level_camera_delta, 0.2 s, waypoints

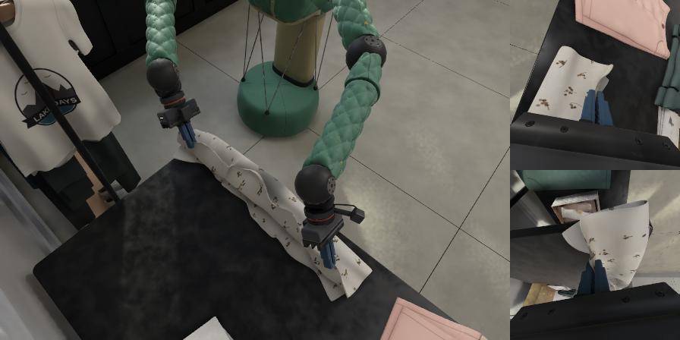R -176 795 615, 32 80 -50, 66 19 73, 3. L 192 794 259, 24 78 -57, -64 -32 -70, 3. Camera 1680, 1 84 55, 100 -2 0

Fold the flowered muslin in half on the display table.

R500500500500500501497 L500500500500500500497
